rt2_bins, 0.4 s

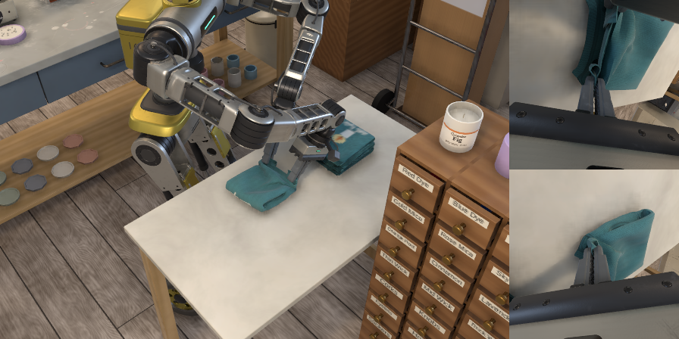R 393 -165 39, -36 -38 -85, -44 -73 52, 3. L 302 -111 36, -16 -51 -85, -44 -73 52, 4. Base. Camera 641 -1245 1139, -23 68 -70, 96 29 -2

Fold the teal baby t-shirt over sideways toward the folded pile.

0 128 128 128 128 129 128 217 128 128 128 128 129 128 217 128 128 128
